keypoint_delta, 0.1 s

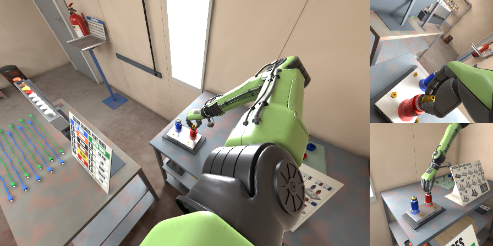R 50 643 520, 3 99 11, -93 -2 38, 15, tips 15 29 124, 24 58 125, 6 59 126, -10 41 64. Base. Head -52 50. Camera 1631, 0 77 64, 100 0 0

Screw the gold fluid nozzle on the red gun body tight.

R502501507483500490513501483t500505499i499498499m500498499r500500497
